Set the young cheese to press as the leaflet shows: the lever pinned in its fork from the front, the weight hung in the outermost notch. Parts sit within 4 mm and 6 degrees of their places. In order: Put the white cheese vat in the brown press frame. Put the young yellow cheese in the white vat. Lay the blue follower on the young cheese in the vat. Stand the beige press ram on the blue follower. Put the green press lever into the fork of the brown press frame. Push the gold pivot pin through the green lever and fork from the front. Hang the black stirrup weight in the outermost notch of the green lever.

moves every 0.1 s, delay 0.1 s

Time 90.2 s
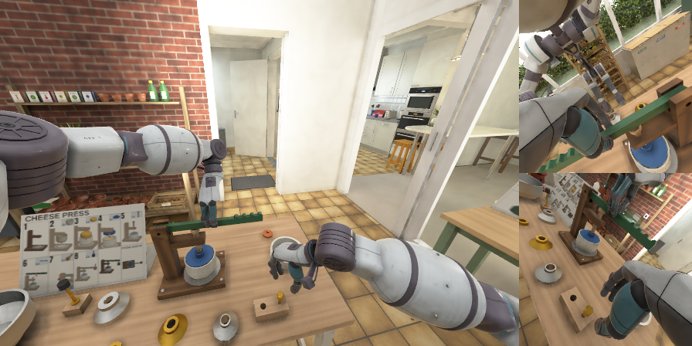C524 R522636343500600500435500576044t522526653i534589654m509590654e645602281 L458603376499600497479503598010t521458653i533428655m509427654e408522312

Rt500505500i500498500m500497500
Rt500497501i500502501m500501501
Rt500498500i500502500
R499504499
R498512497
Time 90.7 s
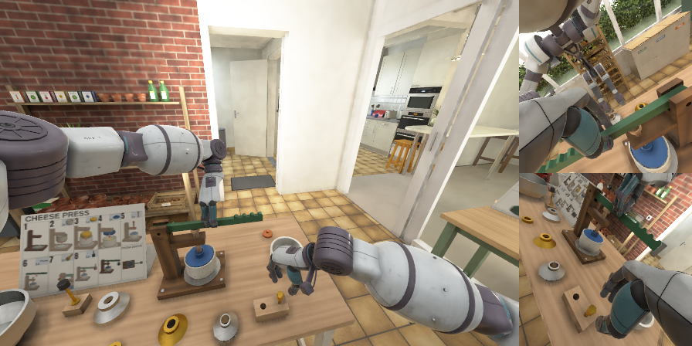C524 R522637342500600500435500576041t522527653i533589655m509589655e645602281 L458603376499600497479503598010t521458653i533428655m509427654e408522312

R496518496
R496519496
R496516497
R496514497
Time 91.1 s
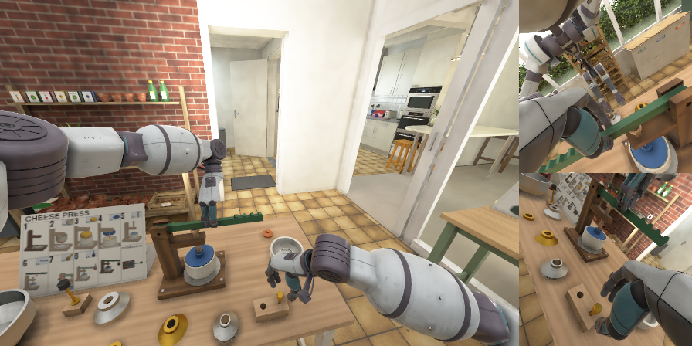C524 R520643341500600500435500576043t521526653i534589655m509589655e644606280 L458603376499600497479503598010t521458653i533428655m509427654e408522312

R497510497
hold
hold
R500500500
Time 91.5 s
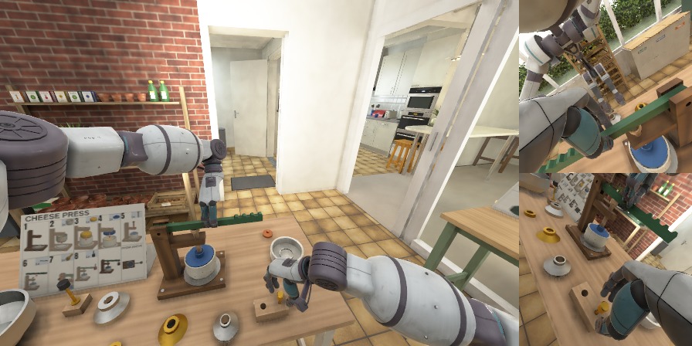C524 R519646340500600500435500576043t521526653i534589655m509589655e643607279 L458603376499600497479503598010t521458653i533428655m509427654e408522312

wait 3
R499501500t500503500i500497500m500496500
R499501501t500505500i500495500m500494500
R499501501
Rt500504500i500495500m500494500
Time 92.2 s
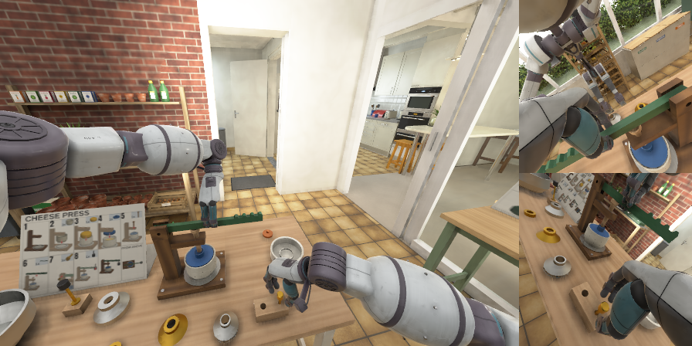C524 R519647340500600500435500576036t522530653i534586655m509585655e643608279 L458603376499600497479503598010t521458653i533428655m509427654e408522312

Rt500504500i500495500m500494500
Ri500495500m500494500
Rt500504500i500495500m500494500
Rt500504500i500495500m500494500
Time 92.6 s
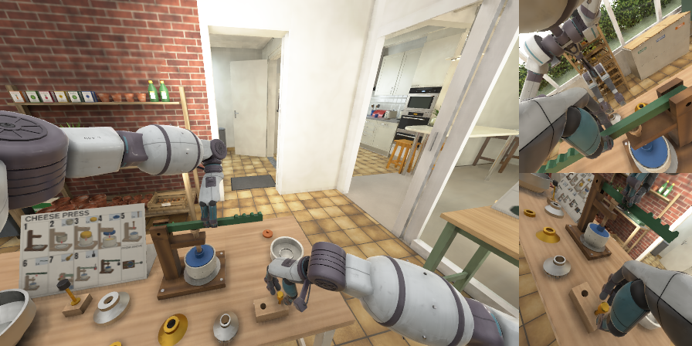C524 R519647340500600500435500576025t522534653i534580655m509578655e643608279 L458603376499600497479503598010t521458653i533428655m509427654e408522312

Rt500504500i500495500m500494500
Rt500504500i500495500m500494500
Rt499504500i500495500m500494500
Rt499500500i500495500m500499499
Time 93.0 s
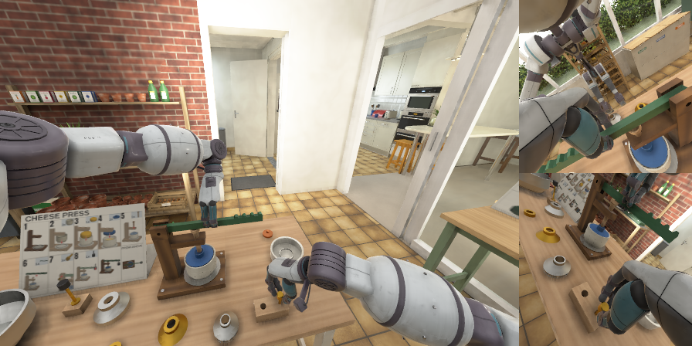C524 R519647340500600500435500576015t522537653i534574655m509572655e643608279 L458603376499600497479503598010t521458653i533428655m509427654e408522312

Rt500505499i500498499m500497498
Rt501515496i499495498m499493497
Rt503524492i498492496m499489495
Rt502519494i498492497m499491496
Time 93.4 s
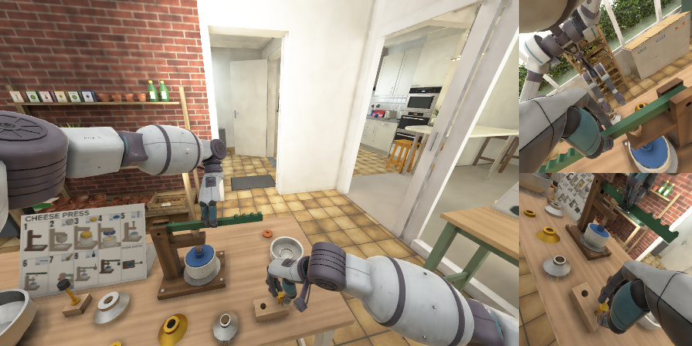C524 R519647340500600500435500576012t522539653i534573655m509570655e643608279 L458603376499600497479503598010t521458653i533428655m509427654e408522312

Ri498491497m499491496
Ri498490497
hold
R500496500
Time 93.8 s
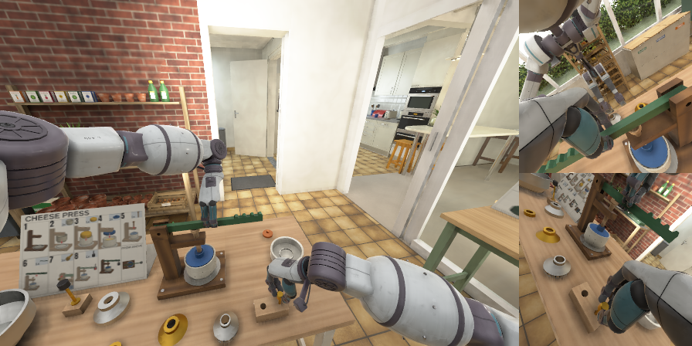C524 R519647340500600500435500576011t522540653i534574655m508569654e643608279 L458603376499600497479503598010t521458653i533428655m509427654e408522312

R500487500
R500478500
R500473500
R494473503502499500500e495493514
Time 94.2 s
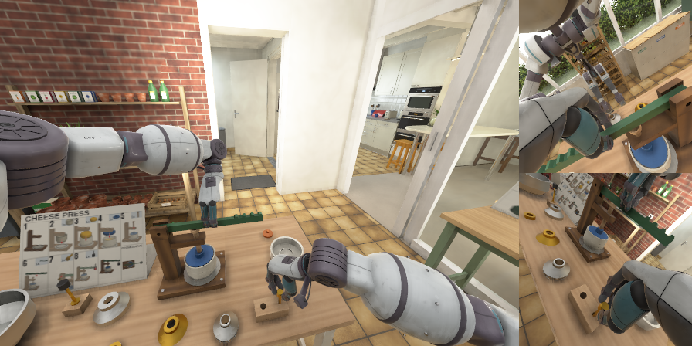C524 R519641340500600500435500576011t522540653i534574655m508569654e643606281 L458603376499600497479503598010t521458653i533428655m509427654e408522312

R482475509506499500500e485502519
R468478514511498500500e473513523
R457481517516497501500t501518494i498489496e464522524
R452485516518497501500t501520494i498488496e460525522
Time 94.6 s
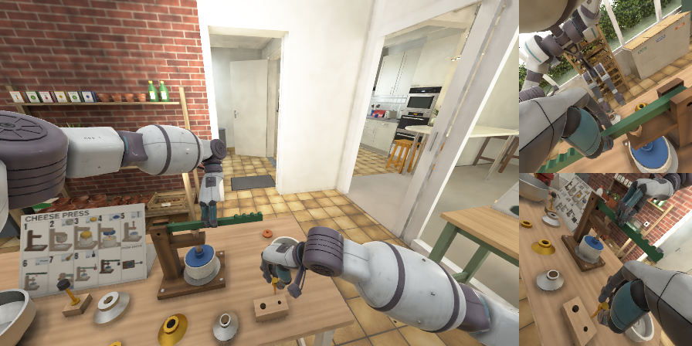C524 R510631345499599511433492574011t522540653i534574655m508569654e634609290 L458603376499600497479503598010t521458653i533428655m509427654e408522312

R451487513519497501500t501522493i498487496m500490496e459527519
R452486509520497502500t502524492i498485495m500489495e460525515
R454488503521497502500e462525510
R455489498521497502500e463525506
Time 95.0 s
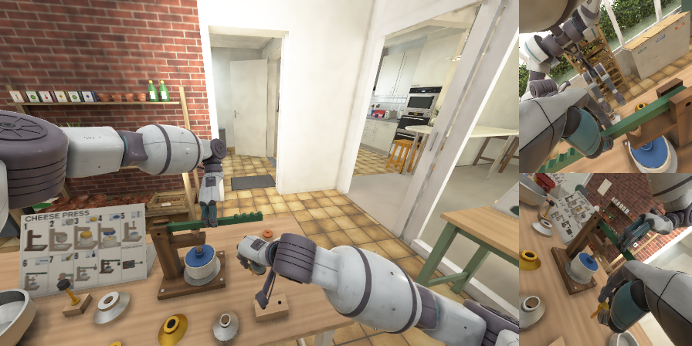C524 R491625351497593536431472567010t522541653i535573655m509569655e618619296 L458603376499600496479503598010t521458653i533428655m509427654e408522312

R456489494521497501500e464524503
R458490490521497501500e465524500
R459490486521497502500e467524497
R460491482520497502500e468524494
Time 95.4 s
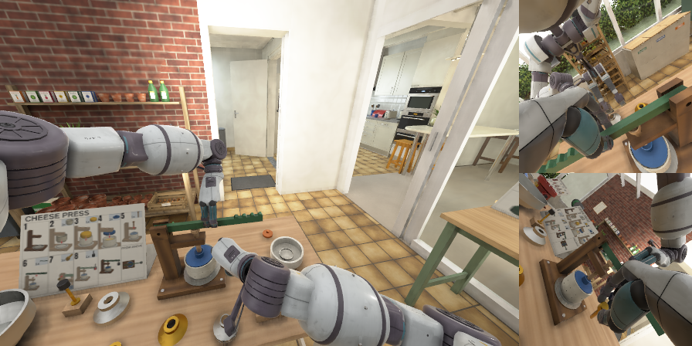C524 R474620350494579560429454553010t522541653i535573655m509568655e603629297 L458603376499600497479503598010t521458653i533428655m509427654e408522312

R462491480520497502500e468523493
R463491478520497502500e470522491
R463493475520497502500e471521490
R464491474520497501500e471519489
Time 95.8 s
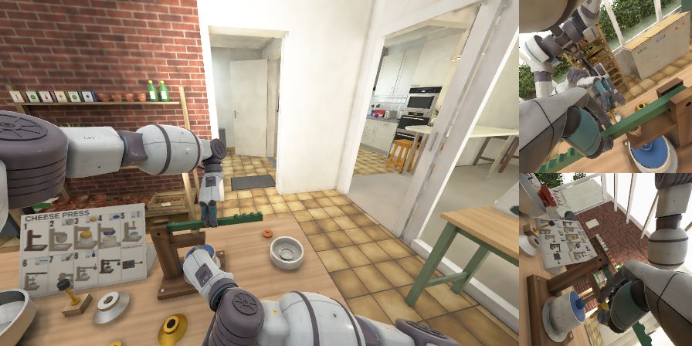C524 R458615342490560579429440536010t522541653i535573655m509568655e590637295 L458603376499600496479503598010t521458653i533428655m509427654e408522312

R465492473520497501500e472517489 L500499500
R466493474520498502500e473516490
R466492475521498502500e473513493
R465492477521498501500e473509496
